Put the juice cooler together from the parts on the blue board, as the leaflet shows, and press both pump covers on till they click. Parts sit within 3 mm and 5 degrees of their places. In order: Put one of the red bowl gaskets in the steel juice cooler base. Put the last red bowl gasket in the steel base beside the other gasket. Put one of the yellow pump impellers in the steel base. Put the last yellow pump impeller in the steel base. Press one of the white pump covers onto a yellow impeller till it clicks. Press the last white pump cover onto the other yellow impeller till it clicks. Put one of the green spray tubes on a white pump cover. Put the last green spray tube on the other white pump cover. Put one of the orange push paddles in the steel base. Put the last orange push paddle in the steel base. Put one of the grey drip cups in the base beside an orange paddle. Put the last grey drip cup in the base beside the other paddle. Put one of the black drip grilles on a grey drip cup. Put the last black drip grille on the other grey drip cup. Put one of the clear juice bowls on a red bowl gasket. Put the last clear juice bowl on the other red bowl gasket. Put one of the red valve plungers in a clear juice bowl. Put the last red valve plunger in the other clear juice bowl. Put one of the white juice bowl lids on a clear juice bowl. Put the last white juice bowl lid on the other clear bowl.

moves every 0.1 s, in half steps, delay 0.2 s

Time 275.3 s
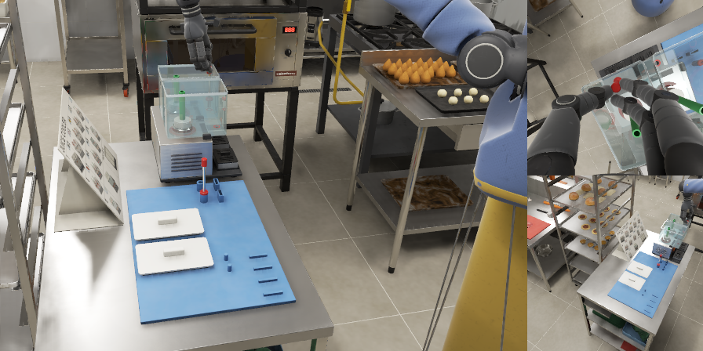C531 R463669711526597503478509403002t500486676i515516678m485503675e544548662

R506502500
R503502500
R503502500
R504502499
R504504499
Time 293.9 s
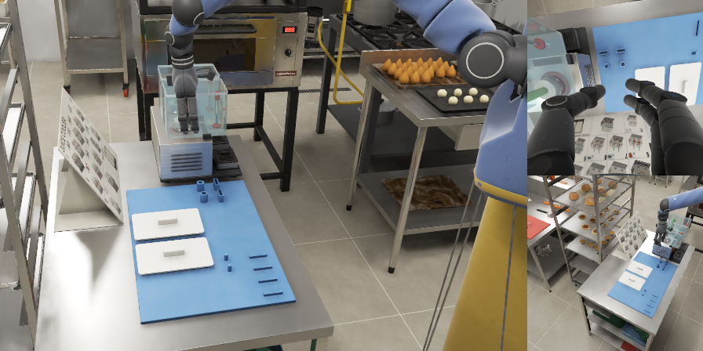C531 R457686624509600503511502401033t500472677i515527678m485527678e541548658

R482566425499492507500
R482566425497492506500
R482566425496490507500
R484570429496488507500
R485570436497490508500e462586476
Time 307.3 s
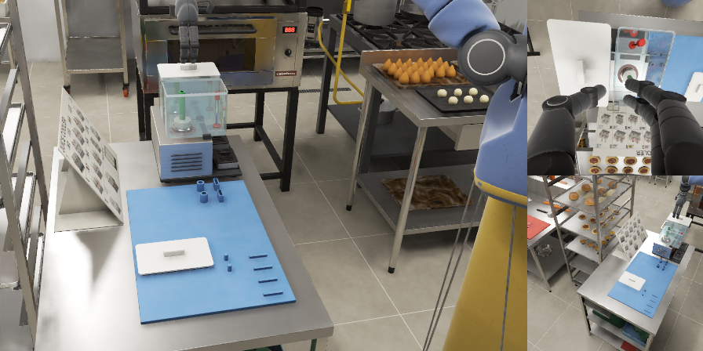C531 R450652681501600498526498403030t500473677i515526678m485525678e560531668

R509522395
R511528397
R509534398
R509538401499500501500t500499500i500501500m500501500
R509542404
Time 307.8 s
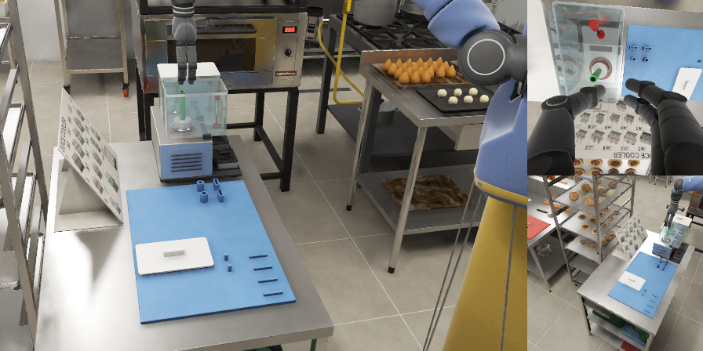C531 R451659653501600499526499403031t500472677i515526678m485526678e558533666

R509544404
R509548407
R511548408
R511550408
R508550408
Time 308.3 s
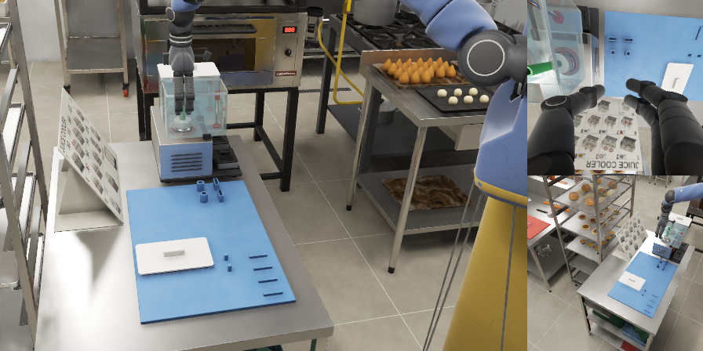C531 R452673627501600499526499403033t500472677i515527678m485527678e550541664

R508550408e452550471
R509552410
R511552408501502501500
R509550410
R508550411499500501500
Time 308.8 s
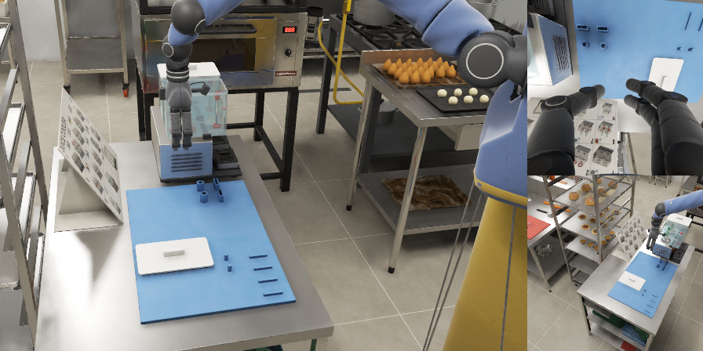C531 R453688602501600500525500403033t500472677i515527678m485527678e538553657

R508550414
R509544424
R509536435
R507532442e468572481
R507528451
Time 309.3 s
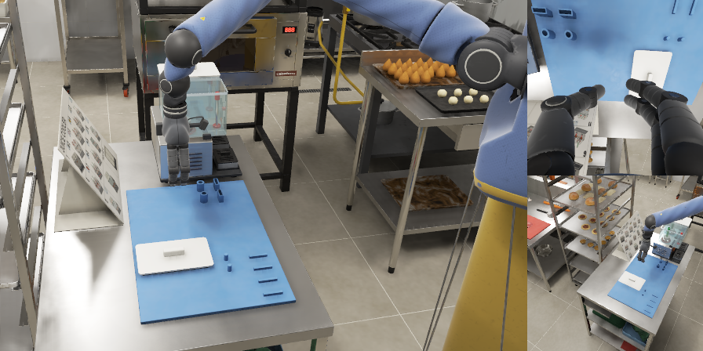C531 R454701580500600500525499403033t500472677i515527678m485527678e527569650

R506526458
R506524460
R506522460
R506524460500500503500e481502452
R506526460e482480439
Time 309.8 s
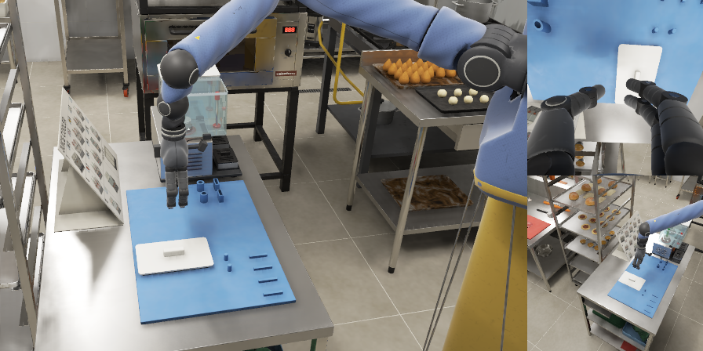C531 R454709568500600500525499403033t500472677i515527678m485527678e522579644

R506528460e482474431
R506528460e484474429
R506538460e484476421
R505552462e484478407
R506558469e484488407
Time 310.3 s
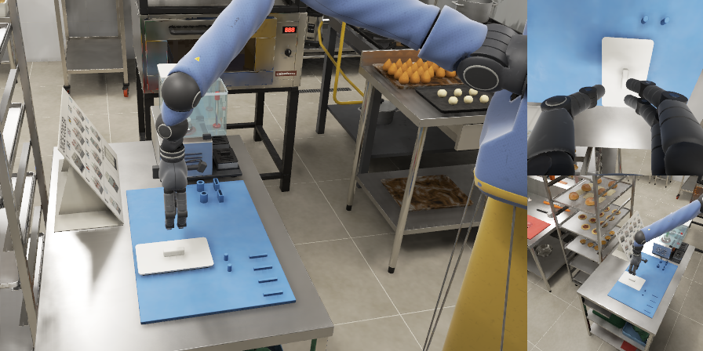C531 R455719556500600500525501403033t500472677i515527678m485527678e517571626

R504548484
R503530497
hold
R503498503
hold
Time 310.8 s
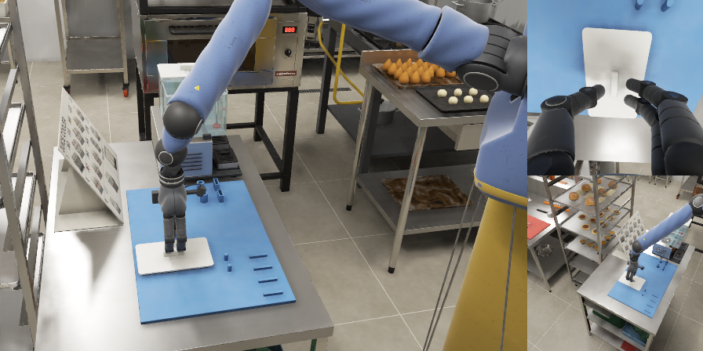C531 R455731552500600500525500403033t500472677i515527678m485527678e515571614

hold
R504510501t500501500
R506524503503500500500t500505499i500496499m500496499
R506526506t500503500i500497500m500497500
R503520503t500505499i500496499m500496499
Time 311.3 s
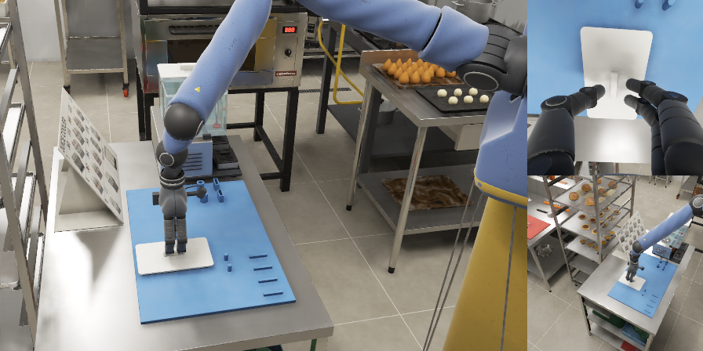C531 R456734552500600500525501403031t500473676i515526678m485526678e514572612

R504510501t500511496i500491497m500491497
Rt500502500i500499500m500499500
Rt500496502
Rt500499502i500500502m500500502
Rt500503501i500492501m500492501
